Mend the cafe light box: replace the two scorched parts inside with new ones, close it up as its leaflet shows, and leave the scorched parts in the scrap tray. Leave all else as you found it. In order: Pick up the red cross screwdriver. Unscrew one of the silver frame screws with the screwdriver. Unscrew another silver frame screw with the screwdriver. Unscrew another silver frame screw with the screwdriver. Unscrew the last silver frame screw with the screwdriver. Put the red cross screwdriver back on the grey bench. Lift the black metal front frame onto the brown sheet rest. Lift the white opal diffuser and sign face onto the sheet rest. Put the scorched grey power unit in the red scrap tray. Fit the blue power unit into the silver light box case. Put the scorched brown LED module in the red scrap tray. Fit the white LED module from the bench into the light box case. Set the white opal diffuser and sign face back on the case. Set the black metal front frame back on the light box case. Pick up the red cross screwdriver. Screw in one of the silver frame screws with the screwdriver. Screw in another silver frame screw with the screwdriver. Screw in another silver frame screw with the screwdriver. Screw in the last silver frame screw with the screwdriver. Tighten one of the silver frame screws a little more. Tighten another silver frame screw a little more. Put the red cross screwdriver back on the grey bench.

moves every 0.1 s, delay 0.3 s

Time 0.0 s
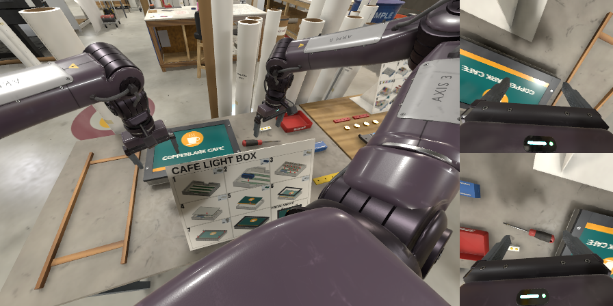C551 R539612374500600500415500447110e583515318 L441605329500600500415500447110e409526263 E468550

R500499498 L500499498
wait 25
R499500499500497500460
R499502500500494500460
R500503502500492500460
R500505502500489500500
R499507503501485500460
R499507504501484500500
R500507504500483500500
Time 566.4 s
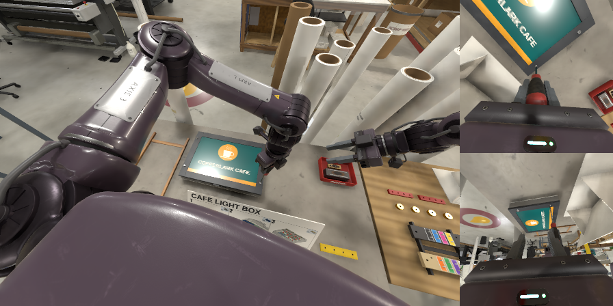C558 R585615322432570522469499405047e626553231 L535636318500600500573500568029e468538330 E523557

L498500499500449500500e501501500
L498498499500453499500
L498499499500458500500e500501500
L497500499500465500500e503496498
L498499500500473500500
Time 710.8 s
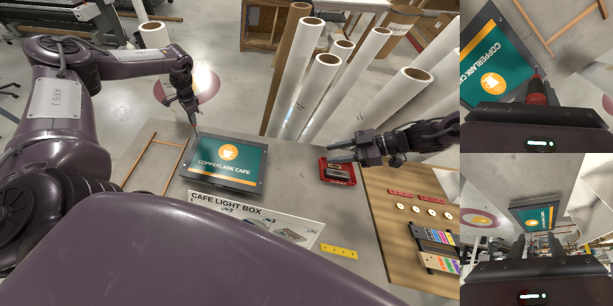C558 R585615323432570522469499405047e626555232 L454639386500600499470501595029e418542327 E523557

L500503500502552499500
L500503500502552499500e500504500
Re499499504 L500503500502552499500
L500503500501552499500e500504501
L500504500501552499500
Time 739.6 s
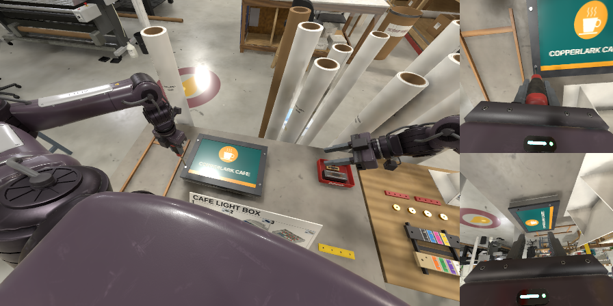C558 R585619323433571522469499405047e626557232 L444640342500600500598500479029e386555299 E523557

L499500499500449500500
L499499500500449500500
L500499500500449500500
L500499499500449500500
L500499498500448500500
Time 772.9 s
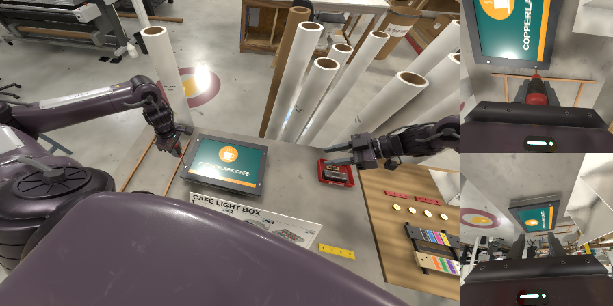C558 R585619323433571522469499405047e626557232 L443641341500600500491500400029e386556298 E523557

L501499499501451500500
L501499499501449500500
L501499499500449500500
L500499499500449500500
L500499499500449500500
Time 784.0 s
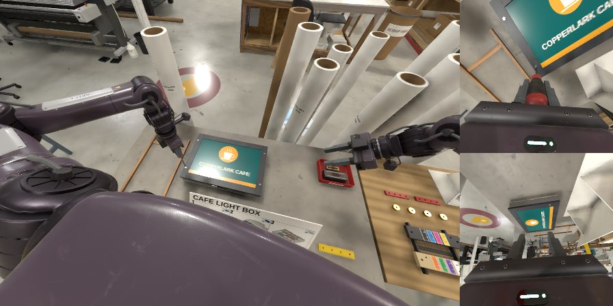C558 R585620323433571522469499405047e626557232 L443641341500600500576500435029e386558298 E523557

L500499499501448500500
L500499500501448500500
L499499499500449500500
L499499499500449500500
L500499499500449500500
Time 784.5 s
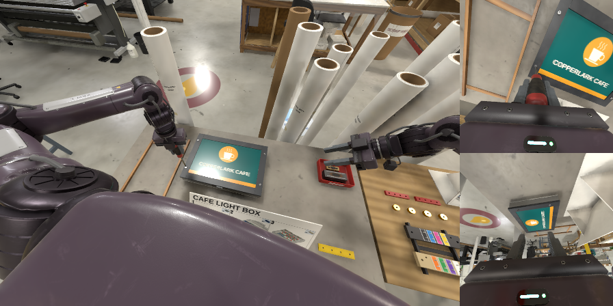C558 R585620323433571522469499405047e626557232 L443641341500600500596499528029e386558298 E523557

L500499499500448500500
L499499499500448500500
L499499499500449500500
L499499499500449500500
L499499499500448500500
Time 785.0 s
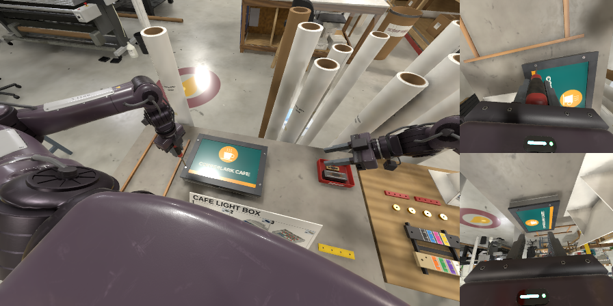C558 R585620323433571522469499405047e626557232 L443641342500600501521499598029e386559298 E523557

L499499498500449500500
L499499498500449500500
L500499498500449500500
L500499498500453499500
L500499498500458500500
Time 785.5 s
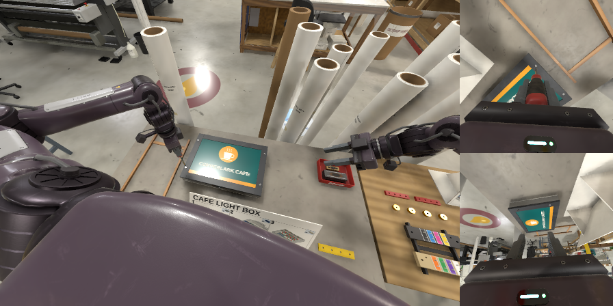C558 R585620323433571522469499405047e626557232 L443641341500600500438500579029e386559298 E523557

L499499498500465500500
L500500499500473500500
L500499499500481500500
L500499499501487500500
hold
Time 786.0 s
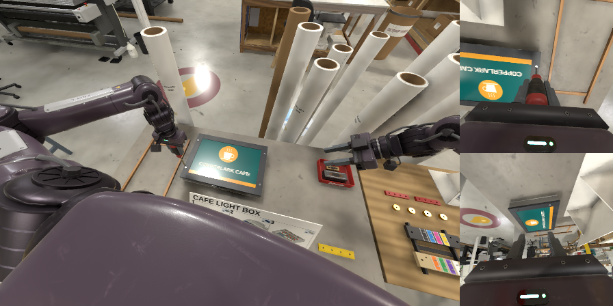C558 R585620323433571522469499405047e626557232 L443641341500600500401500512029e386559298 E523557

L500499498500498500500
hold
hold
R500499499 L499499499
L499501498
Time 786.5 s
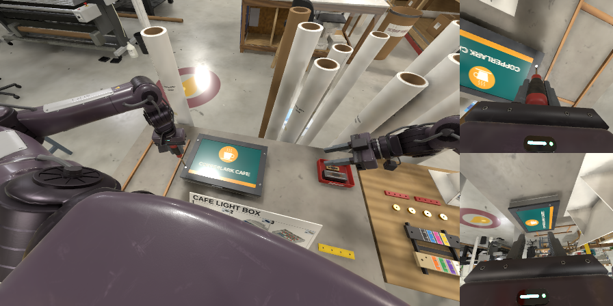C558 R585620323433571522469499405047e626557232 L443642341500600500400500495029e386559298 E523557

L498503498
L498505497
L499506498
L501506499
L501504499
L499503499500502500500
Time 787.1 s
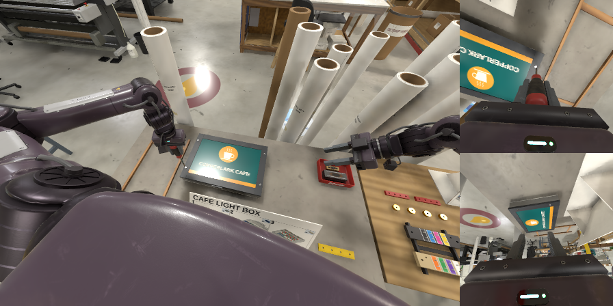C558 R585620323433571522469499405047e626557232 L442644341500600500400500495029e386559297 E523557

L499504499500511500500
L499504499500522500500
L499504500500536500500
L499504500500546500500
R499499499 L500503500500550500500e502500503
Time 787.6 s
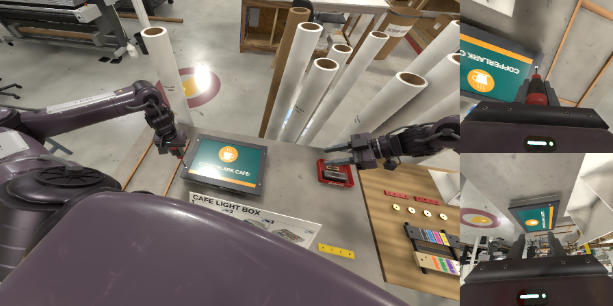C558 R585620323432570522469499405047e626557233 L442645342500600500400500507029e386560298 E523557

L500503500501550500500
L500503500501542500500
L500503500501530500500
L500503500501517500500
hold
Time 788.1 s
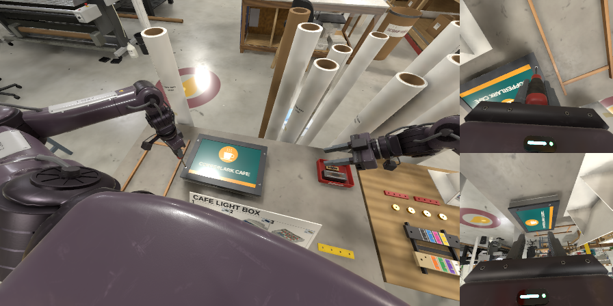C558 R585620323432570522469499405047e626557233 L442645342500600500439500579029e386560299 E523557

hold
L500503500501523500500
L500503500501544500500
L500503500501552499500
L500503500501549499500
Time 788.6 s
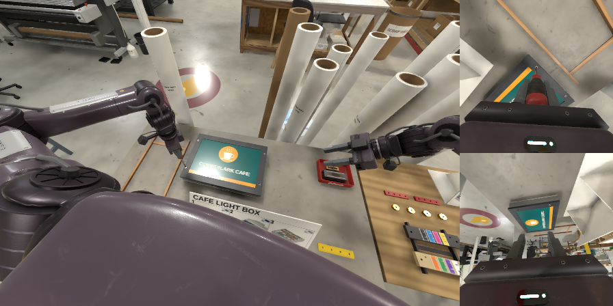C558 R585620323432571522469499405047e626557233 L443645342500600499468500595029e386560299 E523557

L501503499501531499500
L501503499501512500500
hold
L500503500501502499500
hold
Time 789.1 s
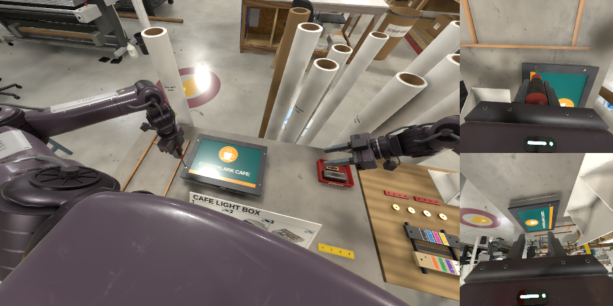C558 R585620323433571522469499405047e626557233 L443645342500600499532501595029e387560300 E523557

hold
L500502499501523499500
L500502499501545499500
L500502499501552500500
L500503499501550500500
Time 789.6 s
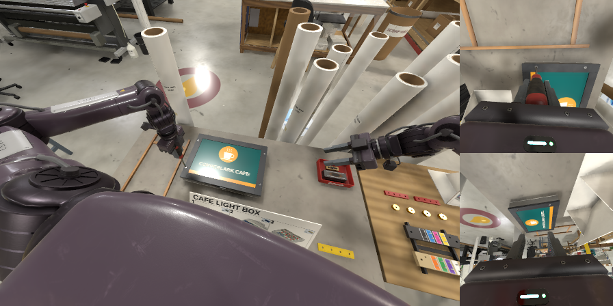C558 R585620323432571522469499405047e626557233 L443645342500600499544501590029e387560299 E523557

L500503499501532499500
L500503499501513499500
hold
hold
L500503499501523500500
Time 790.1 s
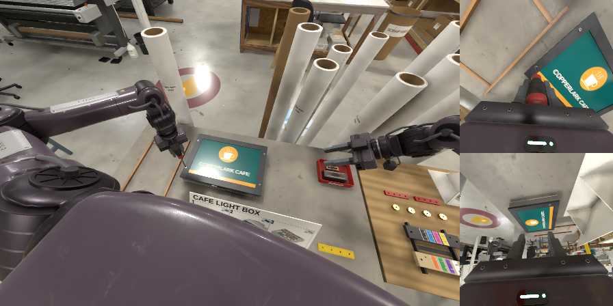C558 R585620323432570522469499405047e626557233 L443645342500600499589500546029e386560299 E523557

L500503499501545500500
L500503498500553500500
L500503498500551499500
L500503498500533499500
hold
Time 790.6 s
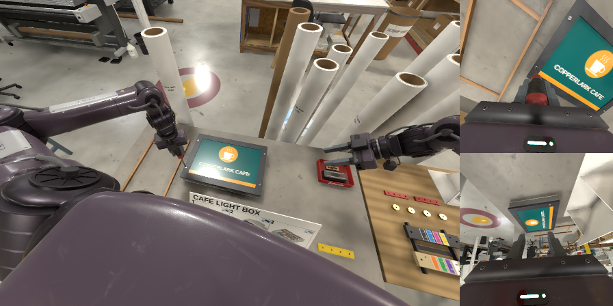C558 R585620323432571522469499405047e626557233 L443645342500600500600500505029e386560299 E523557

L500503497500505500500
hold
L500503498499506500500
L500503498499524500500
L500503498500544500500
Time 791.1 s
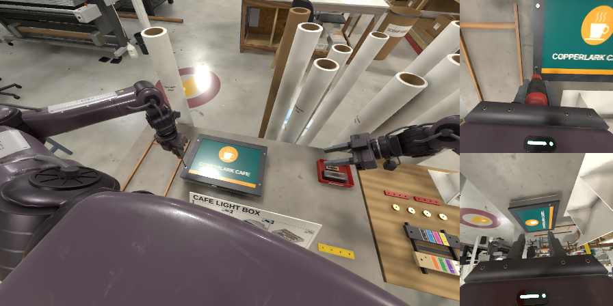C558 R585620323433571522469499405047e626557232 L443645342500600501595500469029e386560299 E523557

L500503497500553500500
L500503497500555500500
L499503498500539500500
L499503498500518499500
L500503498500508499500
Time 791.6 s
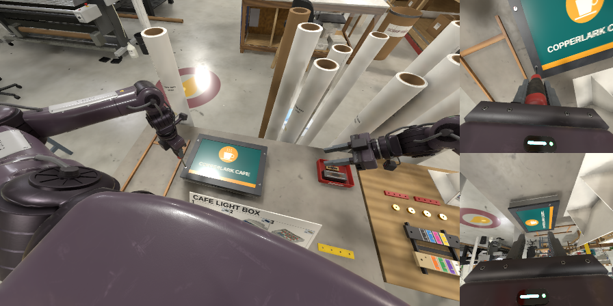C558 R585620323432571522469499405047e626557233 L443645342499600500564500423032e386560299 E523557

hold
L499503498500499500500
L500502498499479500500
L500502498499461500500
L500502498500470500500
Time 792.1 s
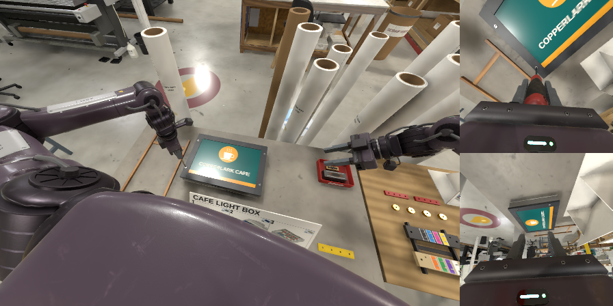C558 R585620323432571522469499405047e626557232 L443645342500600501546500411033e386559298 E523557

L500502498500487500500
hold
L499502498499497499500
hold
hold
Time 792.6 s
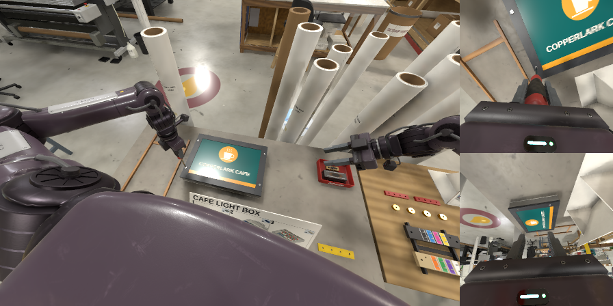C558 R585620323433571522469499405047e626557232 L443645342499600501575501433033e386560299 E523557

L500502498499489500500
L500501498499481500500
L500501498499485499500
hold
hold
